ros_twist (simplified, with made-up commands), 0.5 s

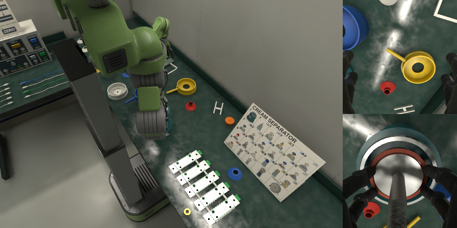R 217 30 950, 0 0 -100, -50 87 0, 66, tips 19 -42 147, 18 41 146, -18 40 146, -18 -43 147. L 438 291 1022, 0 0 -100, 94 34 0, 126, tips 18 74 147, 18 -74 147, -18 -74 147, -18 74 147. Base. Camera -177 -747 1919, 34 54 -77, 83 -56 -2

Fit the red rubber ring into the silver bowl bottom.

right_twist: {linear: {x: 0.000, y: -0.001, z: -0.005}, angular: {x: 0.00, y: 0.00, z: 0.00}}
right_gripper: {position: 0.069}
right_thumb: {thumb_x: 0.001, thumb_y: -0.024, thumb_z: 0.002}
right_index: {index_x: 0.000, index_y: 0.039, index_z: 0.004}
right_middle: {middle_x: 0.000, middle_y: 0.041, middle_z: 0.006}
right_ring: {ring_x: 0.000, ring_y: -0.039, ring_z: 0.004}
left_twist: {linear: {x: 0.000, y: 0.000, z: 0.000}, angular: {x: 0.00, y: 0.00, z: 0.00}}
left_gripper: {position: 0.126}
left_thumb: {thumb_x: 0.000, thumb_y: 0.000, thumb_z: 0.000}
left_index: {index_x: 0.000, index_y: 0.000, index_z: 0.000}
left_middle: {middle_x: 0.000, middle_y: 0.000, middle_z: 0.000}
left_ring: {ring_x: 0.000, ring_y: 0.000, ring_z: 0.000}
cmd_vel: {linear: {x: 0.000, y: 0.000}, angular: {z: 0.000}}
